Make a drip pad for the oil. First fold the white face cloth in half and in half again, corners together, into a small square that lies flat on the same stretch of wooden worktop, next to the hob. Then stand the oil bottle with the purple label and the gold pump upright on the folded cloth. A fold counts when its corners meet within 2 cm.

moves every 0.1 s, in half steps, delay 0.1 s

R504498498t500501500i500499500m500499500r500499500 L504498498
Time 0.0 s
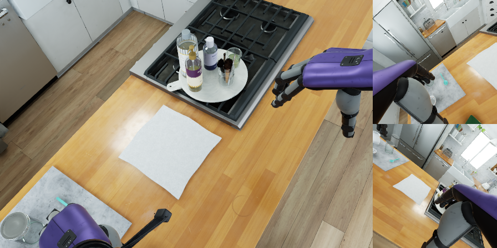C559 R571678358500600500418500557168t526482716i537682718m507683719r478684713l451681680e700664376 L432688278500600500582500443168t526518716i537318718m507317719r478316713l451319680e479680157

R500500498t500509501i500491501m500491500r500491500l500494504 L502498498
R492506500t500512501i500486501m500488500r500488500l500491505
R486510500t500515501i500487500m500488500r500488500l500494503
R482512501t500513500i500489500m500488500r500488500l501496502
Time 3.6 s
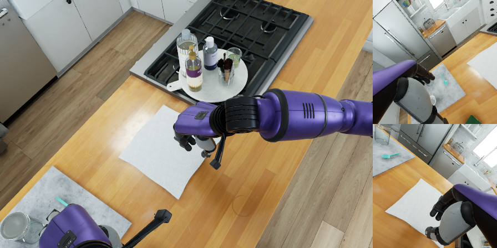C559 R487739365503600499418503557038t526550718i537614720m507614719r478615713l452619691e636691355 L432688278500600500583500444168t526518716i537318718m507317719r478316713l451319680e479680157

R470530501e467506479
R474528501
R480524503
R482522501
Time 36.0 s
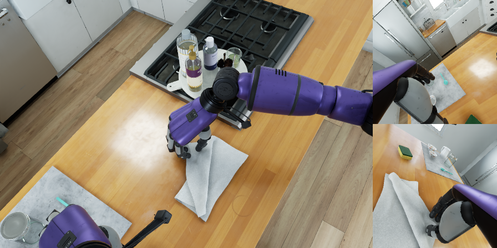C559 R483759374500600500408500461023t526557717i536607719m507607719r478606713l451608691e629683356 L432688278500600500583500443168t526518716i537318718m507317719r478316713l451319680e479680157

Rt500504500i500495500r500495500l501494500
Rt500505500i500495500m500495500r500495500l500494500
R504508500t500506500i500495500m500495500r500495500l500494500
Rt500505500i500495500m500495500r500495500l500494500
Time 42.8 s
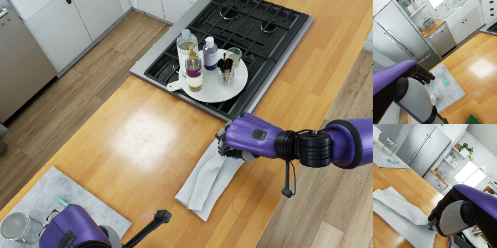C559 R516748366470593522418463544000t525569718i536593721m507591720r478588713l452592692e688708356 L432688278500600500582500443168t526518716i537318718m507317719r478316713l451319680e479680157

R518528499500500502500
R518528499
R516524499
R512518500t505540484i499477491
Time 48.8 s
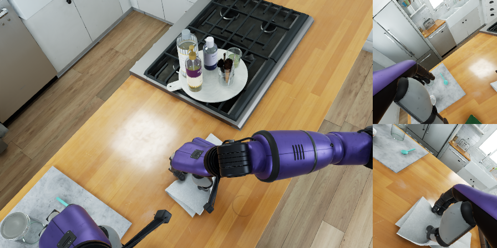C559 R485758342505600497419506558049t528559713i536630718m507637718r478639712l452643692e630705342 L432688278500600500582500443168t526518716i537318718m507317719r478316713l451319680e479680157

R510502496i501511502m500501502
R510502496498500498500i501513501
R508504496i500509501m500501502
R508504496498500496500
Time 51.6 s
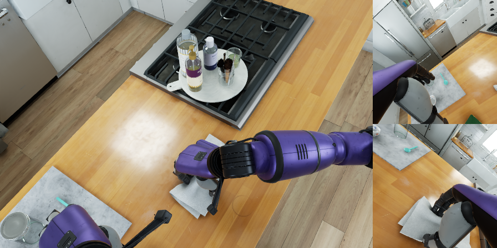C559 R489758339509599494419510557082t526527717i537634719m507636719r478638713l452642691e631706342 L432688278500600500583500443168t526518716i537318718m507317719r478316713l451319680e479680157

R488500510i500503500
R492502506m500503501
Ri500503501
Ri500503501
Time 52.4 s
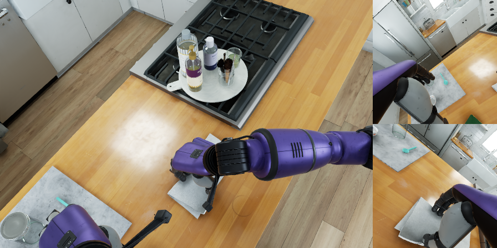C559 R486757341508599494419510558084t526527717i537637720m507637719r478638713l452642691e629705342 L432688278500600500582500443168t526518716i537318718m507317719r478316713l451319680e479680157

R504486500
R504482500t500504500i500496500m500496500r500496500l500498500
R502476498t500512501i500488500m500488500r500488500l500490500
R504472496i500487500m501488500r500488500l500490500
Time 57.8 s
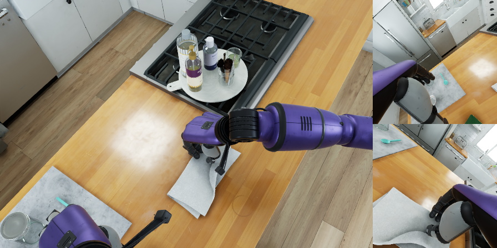C559 R494758367505600496419506558027t526556717i537608719m507608718r478608713l452611691e641703350 L432688278500600500582500443168t526518716i537318718m507317719r478316713l451319680e479680157

R508500496t500497500
R508500496498500496500t500496500i500509500m500508500r500505500l500505500
R508500496m500506500
R506502494t500495500i499507500m500507500r500505500l500505500
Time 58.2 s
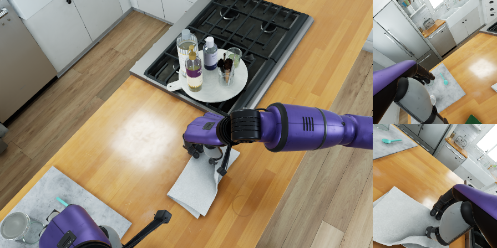C559 R495758366506600496419507558040t526551717i537617719m507617719r478614713l452617691e642703350 L432688278500600500582500443168t526518716i537318718m507317719r478316713l451319680e479680157

R506502494m500505501
R508500496t501495500i500507500m501506501r500505500l500505500
R508500496
R508502496t500495501i500506501m500506501r500505500l500505500
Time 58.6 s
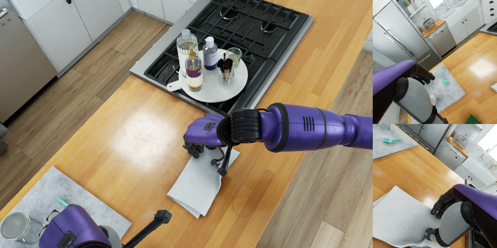C559 R496758366506600496419508558052t526546717i536623719m507623719r478619713l452623691e642703350 L432688278500600500582500443168t526518716i537318718m507317719r478316713l451319680e479680157

R508502494498500498500t500496500m500504501
R508500494t500495500i500506501m500506501r500505500l500505500
R506502496498500496500i500504500m500504500
R506502496t500495500i500505500m499505500r500505500l500505500
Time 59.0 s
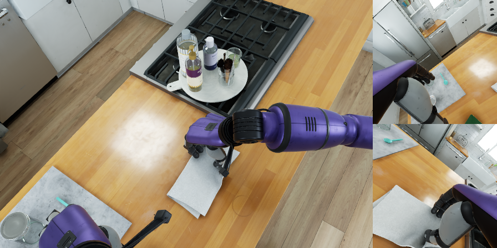C559 R497758365506600495419508558063t526540718i536629720m508629720r478625713l452628691e643703350 L432688278500600500582500443168t526518716i537318718m507317719r478316713l451319680e479680157

R508502496
R508502494t500494500i500506500m499506500r500505500l500505500
R508502494t500496500
R508502496t500495500i501506500m500506500r500505500l500505500
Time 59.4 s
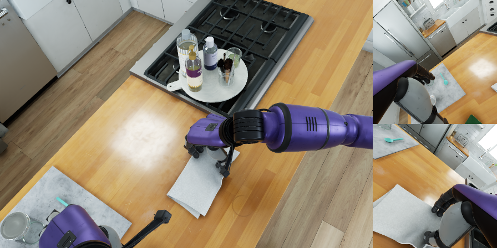C559 R498758364507600495419509558073t526535717i536633720m507633719r478630713l452634691e644703351 L432688278500600500582500443168t526518716i537318718m507317719r478316713l451319680e479680157

R508502496498500496500i501504500
R508502496t500495500i501505500m500505500r500505500l500505500
R508500496m500504500
R508502496
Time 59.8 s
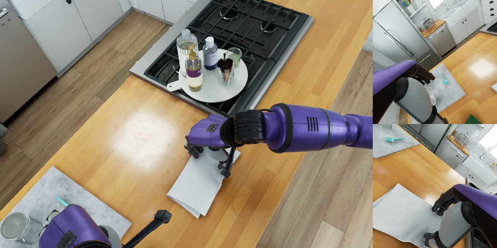C559 R499757363508600495419509558083t526530717i537639719m507639719r478636713l452639691e644704351 L432688278500600500582500443168t526518716i537318718m507317719r478316713l451319680e479680157

R506502496m500501500
Ri500499500m500499501
Ri500498500m501498501
Ri500497500m501497501
R504496498500500500500t501498500i500499500m500499500r500502500l500502500
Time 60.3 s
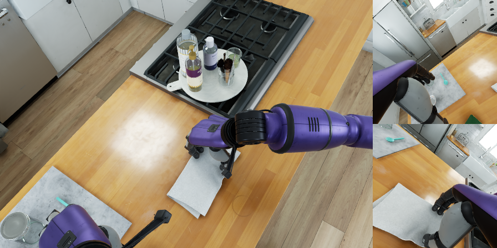C559 R500757363508600495419510558087t526527717i537641719m507641720r478638713l452641691e644704351 L432688278500600500582500443168t526518716i537318718m507317719r478316713l451319680e479680157

R504490498
R502482500498500498500t500498500
R502468500
R500456496t500504500i500496500m500495500r500496500l500497500
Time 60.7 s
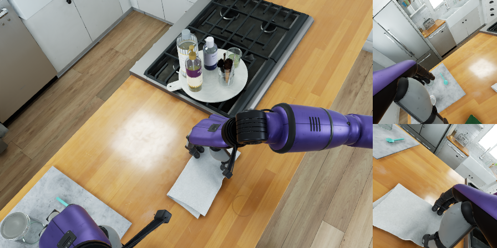C559 R500756363508600495419510558088t526525717i537640719m507639720r478639713l451643692e644703351 L432688278500600500582500443168t526518716i537318718m507317719r478316713l451319680e479680157

R495452482502504500500t500512500i500488500m500487500r500488500l500490500
R489456466502508502500t500512500i500488500m500487500r500488500l500490500
R480472447504514502500t500511500i500488500m500487500r500488500l500490500
R474490431506518502500t500509500i500488500m500488500r500488500l500489500
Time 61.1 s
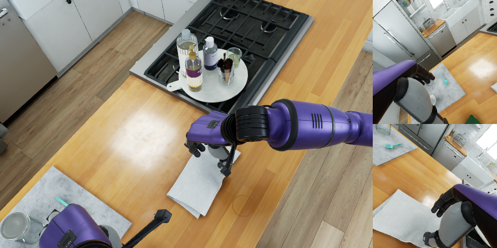C559 R499747360507600494421509560068t526535718i537629719m507628720r478629713l451634691e641701351 L433688278500600500582500443168t526518716i537318718m507317719r478316713l451319680e479680157

R469500421508520504500t500509500i500489500m500494500r500495500l501489500
R469502421508520504500t500508500i500495500m500495500r500495500l501495500e434512452
R471500421508518504500t500503500i500498500r500497500l500496500
R471500423506518504500t500499500m500499500
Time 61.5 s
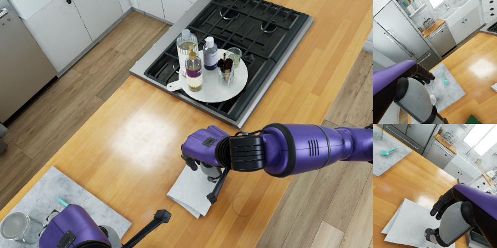C559 R492746345502600498431503573045t526546718i537616719m507618720r478620713l452622692e633705343 L432689278500600500583500443168t526518716i537318718m507317719r478316713l451319680e479680157

R471502423506518504500t500504499i500496499m500498499
R471502425506518502500t500502500i500499500m500500499
R474504431506516502500t500505499i500498499m500498499e434500444
R478508439506514502500t500499500i500502500m500501500e444498452
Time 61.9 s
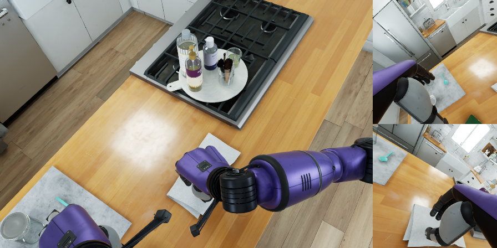C559 R486746330498600503443497582040t527549717i537614719m507615719r478616713l452620692e622709333 L432688278500600500583500444168t526518716i537318718m507317719r478316713l451319680e479680157

R484514455504510502500
R489520466502506502500
R493522482t500499501
R498518490
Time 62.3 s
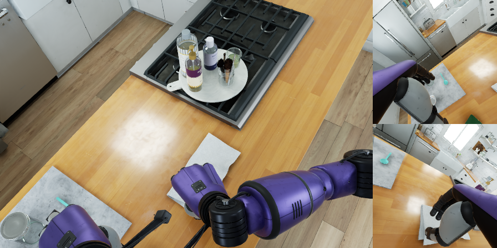C559 R482749321497600507451493587041t527548717i537616719m507616719r478616713l452620692e614710324 L432688278500600500583500444168t526518716i537318718m507317719r478316713l451319680e479680157

R502508496498500502500
hold
hold
R502498500500500500500
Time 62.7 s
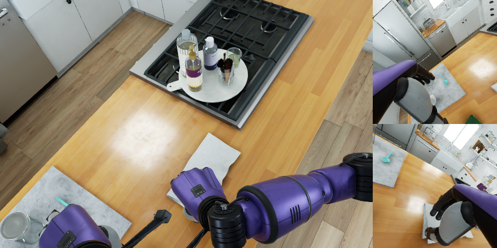C559 R481752319496600506451493587042t526548718i537616719m507616719r478616713l452620692e615712323 L432688278500600500582500443168t526518716i537318718m507317719r478316713l451319680e479680157

Rt500501500i500499501m500499501
R502508500502504500500t500505499i499500500m500500501
R504516500502510500500t500501500i500499500m500499500
R504524498502510500500
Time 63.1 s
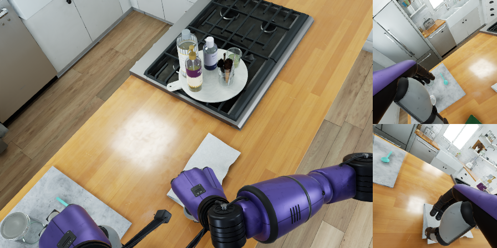C559 R481753320496600507452492588040t527549718i537615720m507616720r478616713l452620692e614712323 L432688278500600500583500443168t526518716i537318718m507317719r478316713l451319680e479680157

R502524500502508502500
R502522500502506502500
R504516500
R502506498
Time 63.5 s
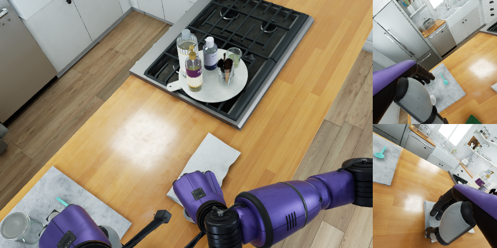C559 R481758320497600508458492590040t526549718i537615719m507615719r478616713l452620692e614714320 L432688278500600500583500443168t526518716i537318718m507317719r478316713l451319680e479680157

R502504500
Rt500499500
hold
Rt501499500
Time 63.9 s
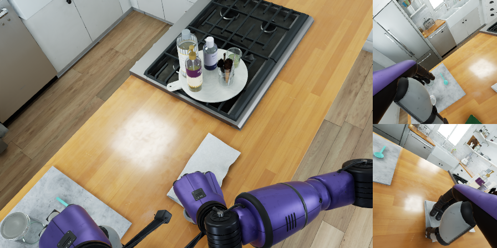C559 R481759320496600507458492591040t526549718i537615719m507615719r478616713l452620692e614714320 L432688278500600500583500443168t526518716i537318718m507317719r478316713l451319680e479680157

hold
R502504498502502500500
Rt501498500
R502504498502500500500t501497500i500501500m500501500r500501500l500501500
R502504500502494500500
